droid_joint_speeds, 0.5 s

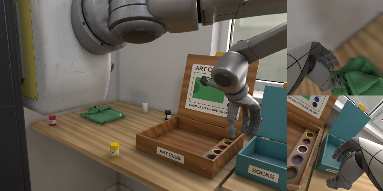R joints 75 80 -94 129 -140 65 -82, 501 -310 173, 0 0 -100, 97 -26 0, 56, tips 13 15 134, 25 87 135, 6 87 135, -11 87 132. L joints 35 16 30 71 -22 -98 59, 613 568 95, -1 -25 -97, -4 -97 25, 35, tips 14 -25 134, 24 -76 135, 6 -76 135, -11 -78 131. Torso joints 791. Base. Camera -254 -548 471, 74 62 -25, 65 -76 2

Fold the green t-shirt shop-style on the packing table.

[0.00, 0.00, 0.00, 0.00, 0.00, 0.00, 0.00, 0.46, 0.000, 0.000, 0.000, 0.000, 0.000, 0.000, 0.000, 0.000, 0.000, 0.000, 0.000, 0.000, -0.12, -0.13, -0.24, 0.14, -0.31, 0.12, 0.15, 0.66, 0.000, 0.000, 0.000, 0.000, 0.000, 0.000, 0.000, 0.000, 0.000, 0.000, 0.000, 0.000, 0.000, 0.000, 0.000, 0.000]
